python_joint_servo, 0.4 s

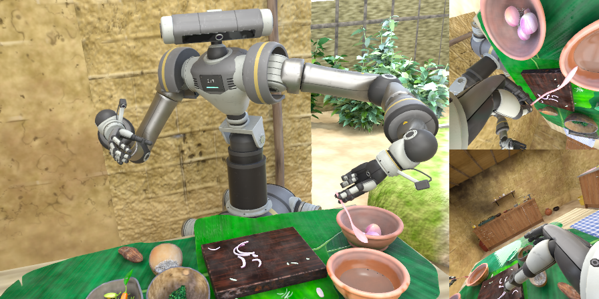R joints 45 23 -17 120 -112 60 -129, 585 -4 297, -17 92 -35, 98 20 5, 81, tips 13 -10 103, 18 89 104, 3 89 105, -11 90 102, -24 88 86. L joints -40 69 51 89 -46 82 -38, 438 489 181, 75 -61 -26, 60 45 66, 0, tips 13 -33 104, 20 -43 106, 5 -44 105, -9 -35 48, -18 -35 44. Torso joints 179. Camera 1208 682 569, -79 -53 -31, -53 84 -8
right.servo_j([0.783, 0.407, -0.304, 2.096, -1.950, 1.049, -2.244])
right.gripper.move(0.081)
right.move_thumb(0.013, -0.010, 0.103)
right.move_index(0.018, 0.089, 0.104)
right.move_middle(0.003, 0.089, 0.105)
right.move_ring(-0.011, 0.090, 0.102)
right.move_little(-0.024, 0.088, 0.086)
left.servo_j([-0.700, 1.207, 0.893, 1.556, -0.803, 1.438, -0.663])
left.gripper.move(0.000)
left.move_thumb(0.013, -0.033, 0.104)
left.move_index(0.020, -0.043, 0.106)
left.move_middle(0.005, -0.044, 0.105)
left.move_ring(-0.009, -0.035, 0.048)
left.move_little(-0.018, -0.035, 0.044)
torso.move(0.179)

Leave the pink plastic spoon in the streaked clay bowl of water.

right.servo_j([0.784, 0.407, -0.304, 2.098, -1.949, 1.050, -2.243])
left.servo_j([-0.653, 1.453, 0.617, 1.369, -0.629, 1.320, -0.839])
left.move_thumb(0.013, -0.040, 0.102)
left.move_index(0.020, -0.039, 0.104)
left.move_middle(0.005, -0.041, 0.104)
left.move_ring(-0.009, -0.036, 0.048)
left.move_little(-0.018, -0.034, 0.044)
